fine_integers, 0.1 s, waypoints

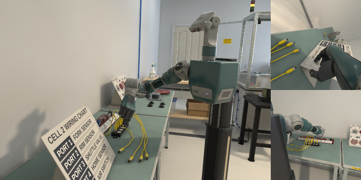R 483 -140 160, 35 -9 -93, 36 93 5, 13, tips 16 27 124, 15 67 125, 7 43 74, -10 40 66, -21 39 60. Base. Camera 1014 788 535, -53 -83 -18, -85 53 3
48316,-13972,16030,5213,27231,-257,1316,1553,2681,12415,1529,6677,12525,660,4317,7391,-950,4004,6585,-2150,3871,5959,0,0,0

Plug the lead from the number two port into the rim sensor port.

48775,-10082,13692,716,26341,684,1293,1574,2693,12335,1481,6721,12501,654,4319,7389,-967,4016,6507,-2133,3872,5971,7,-10,-2
